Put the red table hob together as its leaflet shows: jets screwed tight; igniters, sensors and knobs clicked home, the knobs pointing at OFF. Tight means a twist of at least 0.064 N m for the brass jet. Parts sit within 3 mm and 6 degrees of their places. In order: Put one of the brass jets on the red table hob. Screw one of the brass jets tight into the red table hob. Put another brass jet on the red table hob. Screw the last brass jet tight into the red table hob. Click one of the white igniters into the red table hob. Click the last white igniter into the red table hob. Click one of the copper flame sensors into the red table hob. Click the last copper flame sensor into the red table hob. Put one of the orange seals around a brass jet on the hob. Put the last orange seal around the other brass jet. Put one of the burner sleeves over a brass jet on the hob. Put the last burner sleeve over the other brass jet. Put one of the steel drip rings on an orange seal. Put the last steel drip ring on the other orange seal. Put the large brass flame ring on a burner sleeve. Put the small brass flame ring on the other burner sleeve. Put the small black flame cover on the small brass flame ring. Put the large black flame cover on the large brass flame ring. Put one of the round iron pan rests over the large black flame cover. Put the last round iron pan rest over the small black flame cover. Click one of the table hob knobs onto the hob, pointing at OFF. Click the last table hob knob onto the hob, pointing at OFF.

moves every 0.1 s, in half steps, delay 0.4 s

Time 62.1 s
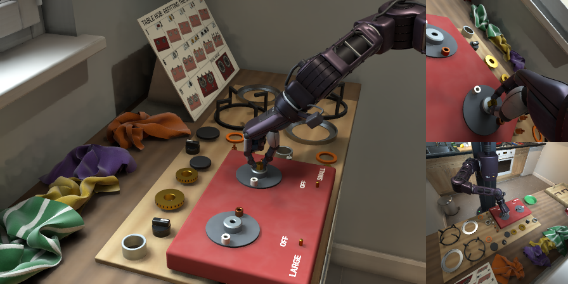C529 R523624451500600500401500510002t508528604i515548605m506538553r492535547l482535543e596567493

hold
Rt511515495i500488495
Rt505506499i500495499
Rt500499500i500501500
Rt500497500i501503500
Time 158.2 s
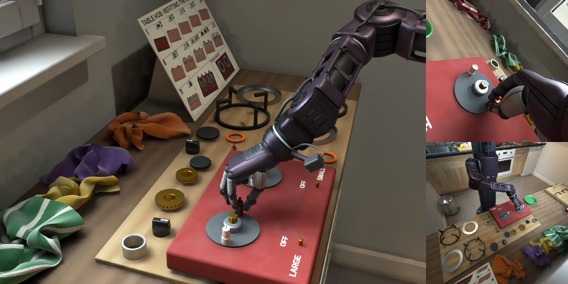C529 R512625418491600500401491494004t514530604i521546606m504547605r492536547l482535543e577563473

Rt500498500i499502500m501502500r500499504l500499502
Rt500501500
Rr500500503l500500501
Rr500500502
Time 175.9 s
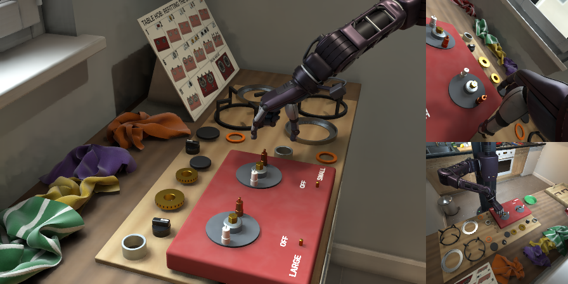C529 R532616464492600500400492494044t513499603i512575602m505537562r492534555l482533550e612557502

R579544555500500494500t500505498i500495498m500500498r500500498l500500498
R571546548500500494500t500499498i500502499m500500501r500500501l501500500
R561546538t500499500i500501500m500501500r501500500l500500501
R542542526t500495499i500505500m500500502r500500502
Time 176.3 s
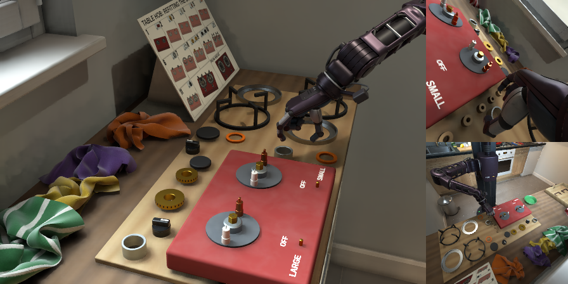C529 R547624475496600500400496494033t513508598i513571598m505537561r492534555l482533549e628560508

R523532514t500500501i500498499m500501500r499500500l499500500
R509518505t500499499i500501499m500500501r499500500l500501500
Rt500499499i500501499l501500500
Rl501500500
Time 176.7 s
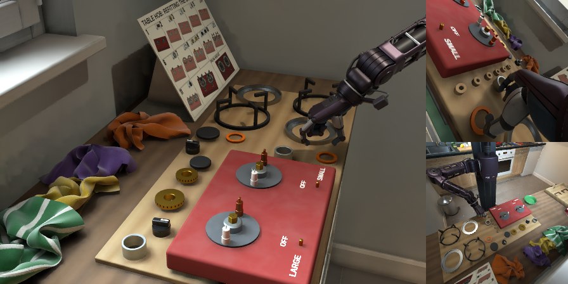C529 R562633484499600500400499494033t513508595i513571597m505536562r492534555l483533550e643565510

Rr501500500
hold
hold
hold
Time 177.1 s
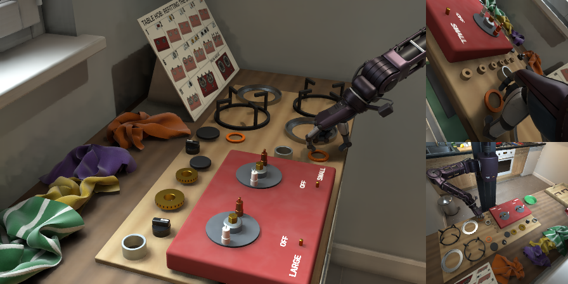C529 R565638486499600500400499494035t513507595i513572596m505537563r491534555l482533550e646567510

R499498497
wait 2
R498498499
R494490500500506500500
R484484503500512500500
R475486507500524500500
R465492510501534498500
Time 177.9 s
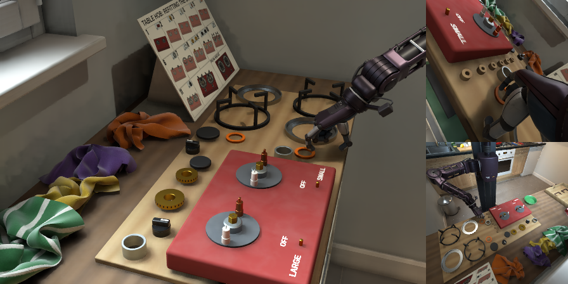C529 R565637486500600500400500494036t513506595i513573596m505537563r492534555l482533550e646567510

R462500513501540498500
R462504513500540500500
R469510511502532501500
R477516507502522501500
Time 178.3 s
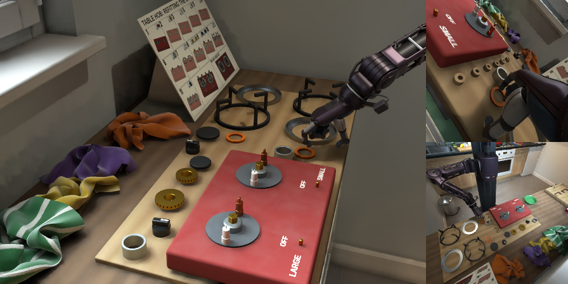C529 R562635487500600500400500502036t513506595i513573596m505537563r492534555l482533550e644566510

R487512502502512501500
R494504500
hold
R501500498500500500500
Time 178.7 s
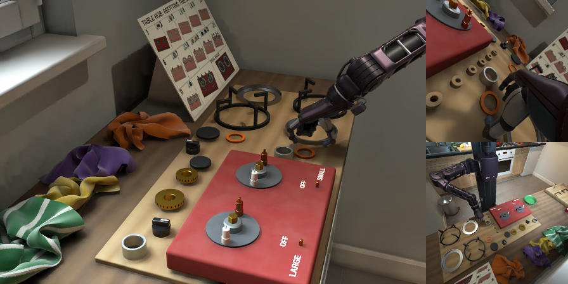C529 R555636490500600500404500527036t513506595i513573596m505537563r492534555l482533550e636568509

Re498494499
hold
hold
hold
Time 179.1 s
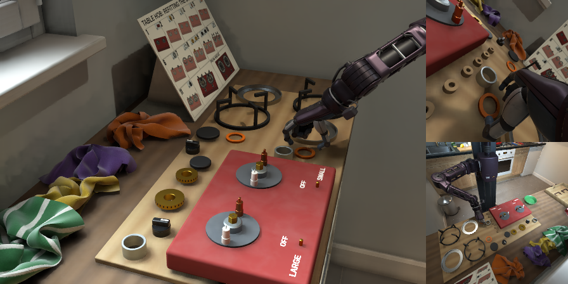C529 R553638491500600500405500533036t513506595i513573596m505537563r492534555l482533550e633569509

hold
R500504500
R501512503
R501516503
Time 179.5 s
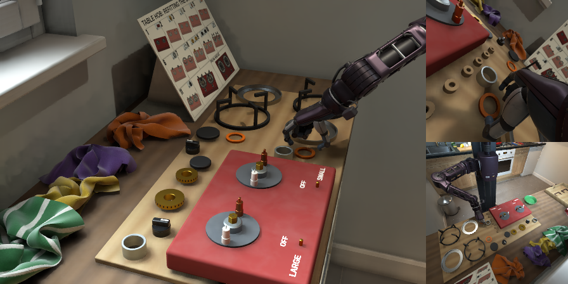C529 R553638491500600500405500533036t513506595i513573596m505537563r492534555l482533550e633569509

R499516502
R500514500
R501512498t500503497i500495496
R501508498t500505496
R501506498
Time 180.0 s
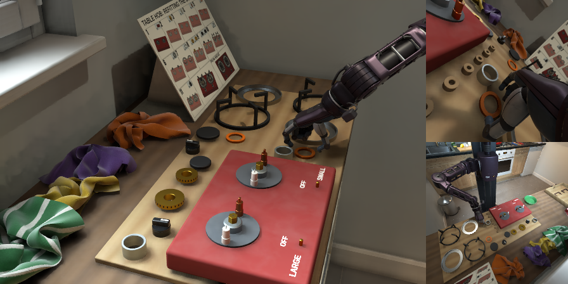C529 R553640492500600500405500533036t513506595i513573596m505537563r492534555l482533550e633570509

Rt500505498i500497499
R501502498i501495500
Rt500499500
Rt500502500i500498500m500500499
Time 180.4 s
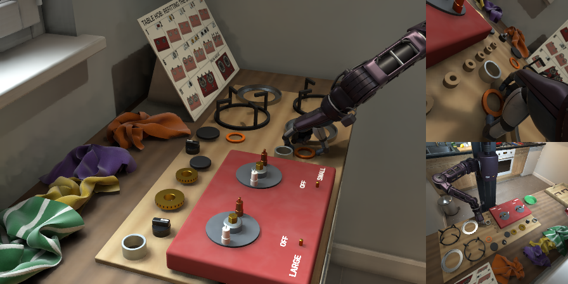C529 R553642492500600500405500533032t513508592i513569592m505537563r492534555l482533550e633571509

Rt500505500i500496499m500500498r500500498l500500499
Rm500500497l500500498
Rt501506499i501496498m500500497r500500497
Rm500500497l500500498
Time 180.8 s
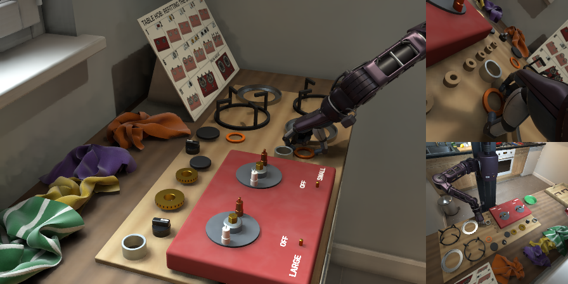C529 R553643492500600500405500533028t513511591i513566592m505537563r492534555l482533550e633571509

Ri501495499m500500497r500500498l500500498
Rr499500498
R499498497m500500497r499500498l500500498
R499492497
R499484497
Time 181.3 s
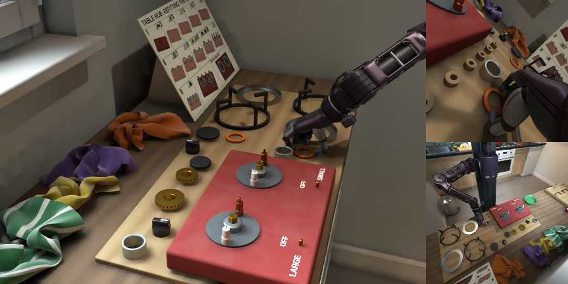C529 R554643492500600500405500533026t513512591i513566591m505537559r492534553l482533548e633571509

R496468492r500501499l500501499
R493450483500498500500
R484440465500496500500t500505499i501493498m500501498r500501498l501501499
R474442443500494500500
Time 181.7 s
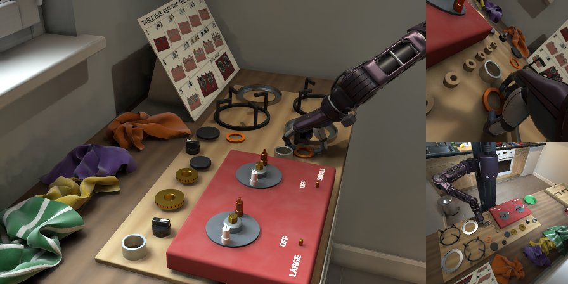C529 R553642492500600500405500533026t513513591i513567592m505537555r491534550l482533545e633571509

R463446425498494499500r500501498l500501498e447466489
R456450415498492499500
R451450409498488499500
R450450406498486499500
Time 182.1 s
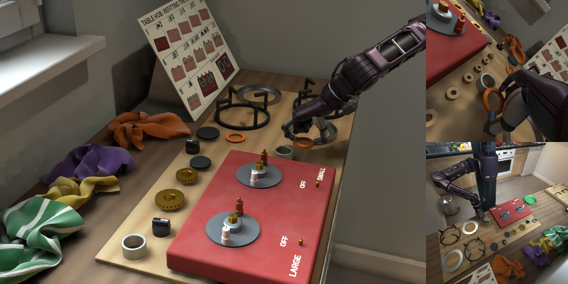C529 R551633487500600500405500531026t513513591i513567592m505537554r491535549l482534544e632568509

R448450406497486501500e423472465
R451460403497486501500e424474461
R452474401497484501500e425482457
R451486398497482501500e422492450
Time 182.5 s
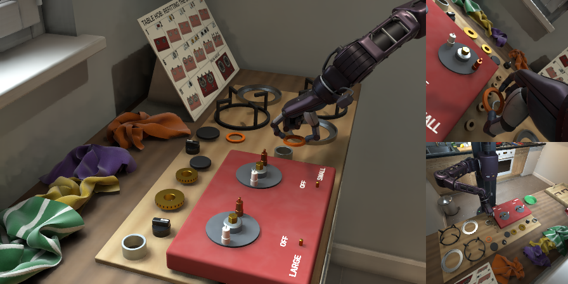C529 R542623471500600499403501525026t513513591i513567592m505538553r491535547l482535543e620562506

R448496399497482501500e421500443
R448500399496484501500e425506440
R446500399496484501500e430506438
R445498396497484501500e430508429
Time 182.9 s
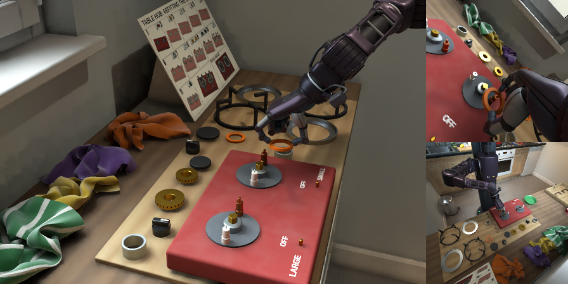C529 R532616452500600498401500515026t513513591i513566592m505538553r492535547l481535543e604557499

R445500396499486502500e434510424
R447498397497488501500e441508422
R453510410497490501500e448514425
R463530425499492502500
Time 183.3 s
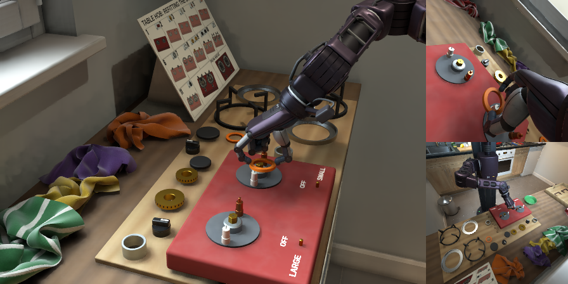C529 R522616433501600495400501504026t513513591i513566592m505538553r492535547l481535543e589557487

R474544450499496502500
R486544472499498502500
R493532489
R499516496
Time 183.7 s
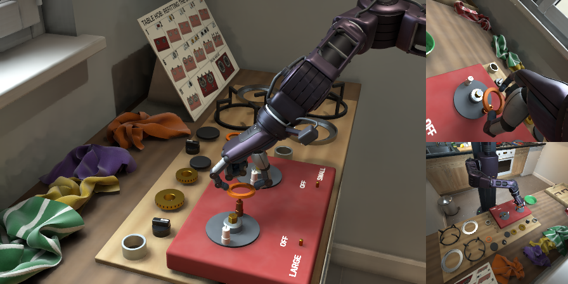C529 R511617414501600494400501495026t513513591i513566592m505538553r492535547l481535543e577559472

hold
hold
hold
hold
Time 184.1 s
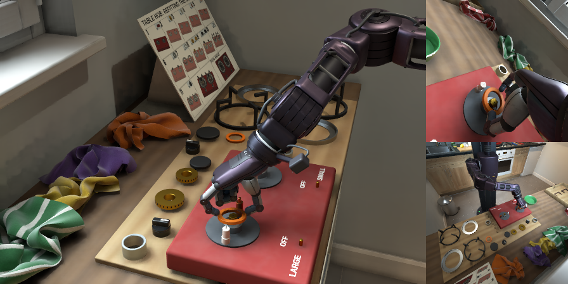C529 R508625409501600494400500494026t513513591i513566592m505538553r491535547l481535543e573565465

R502500501
hold
hold
R503498499
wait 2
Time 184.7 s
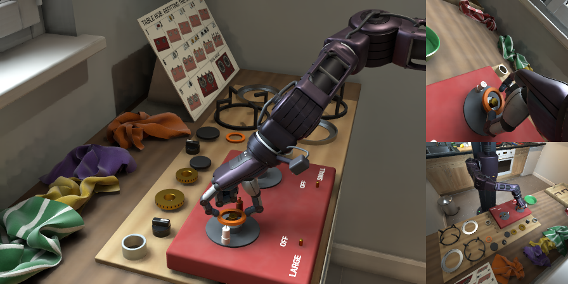C529 R508625409500600494400500494026t513513591i513566592m505538553r491535547l481535543e573566465

hold
R503500499506500500500
R503502499514500502500
R503502499518500502500
R503502497518500502500
R503504499e495512490
R503510499e499524502
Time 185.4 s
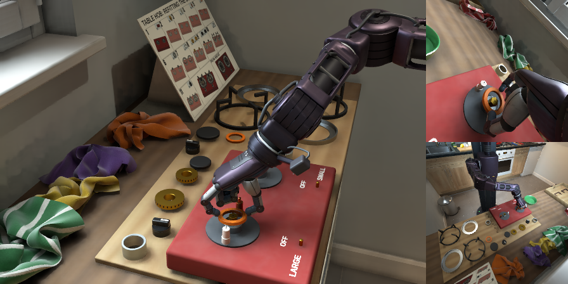C529 R509625409500600496400500494026t513513591i513566592m505538553r492535547l481535543e573565465

R503512499
R503512499
R501510498
R503510499
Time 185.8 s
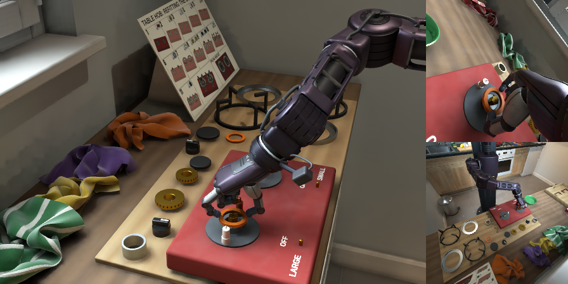C529 R509626410500600506400500494026t513513591i513566592m505538553r492535547l481535543e572565462

R503510499
R503510499e500518500
R501512498e503526503
R503510499e503526503
